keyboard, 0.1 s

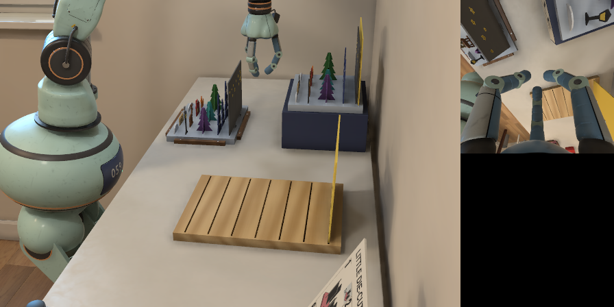R 65 477 1530, 0 100 2, 50 2 -86, 24, tips 0 -20 147, 17 10 146, -17 10 147. Base. Camera 712, -1 43 90, 100 3 0

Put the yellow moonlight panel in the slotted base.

> d6 s16 e6 x1
